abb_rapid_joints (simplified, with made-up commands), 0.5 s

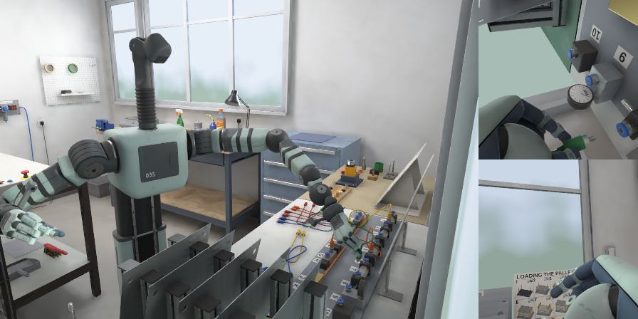R joints 147 125 58 121 37 -10 -54, 447 -387 320, 57 72 -41, 81 -37 46, 17, tips 13 19 105, 13 60 105, 5 37 62, -8 34 55. L joints 98 44 57 70 11 6 -128, 711 326 131, 59 41 -70, -59 81 -2, 2, tips 14 -29 104, 15 -50 105, 6 -38 52, -9 -37 47. Torso joints 792. Base. Camera 1168 -483 632, -75 61 -25, 63 78 -1
T_ROB_R: MoveAbsJ [146.8,124.6,58.3,120.6,36.7,-10.2,-53.6], v10, fine, tool0;
T_ROB_R: g_MoveTo 16.7;
T_ROB_R: Set_thumb [12.7,18.8,104.9];
T_ROB_R: Set_index [12.6,59.5,105.4];
T_ROB_R: Set_middle [5.1,36.7,62.1];
T_ROB_R: Set_ring [-8.1,34.0,55.3];
T_ROB_L: MoveAbsJ [97.5,44.5,56.5,70.4,11.1,5.6,-127.8], v10, fine, tool0;
T_ROB_L: g_MoveTo 2.2;
T_ROB_L: Set_thumb [14.0,-29.1,103.8];
T_ROB_L: Set_index [15.0,-49.8,105.4];
T_ROB_L: Set_middle [5.7,-37.9,52.2];
T_ROB_L: Set_ring [-8.8,-36.5,46.8];
Set_torso [792.2];
Set_base [0.0,0.0,0.0];

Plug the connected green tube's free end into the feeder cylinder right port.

T_ROB_R: g_MoveTo 16.6;
T_ROB_R: Set_thumb [12.4,19.2,104.5];
T_ROB_R: Set_index [12.7,59.5,105.1];
T_ROB_R: Set_middle [5.1,36.0,61.9];
T_ROB_R: Set_ring [-8.1,34.2,54.5];
T_ROB_L: MoveAbsJ [94.2,43.2,55.0,68.6,7.2,6.4,-128.9], v60, fine, tool0;
T_ROB_L: g_MoveTo 0.0;
T_ROB_L: Set_thumb [15.0,-34.1,102.8];
T_ROB_L: Set_index [14.0,-43.8,103.4];
T_ROB_L: Set_middle [5.7,-37.9,53.2];
T_ROB_L: Set_ring [-8.8,-36.1,47.2];
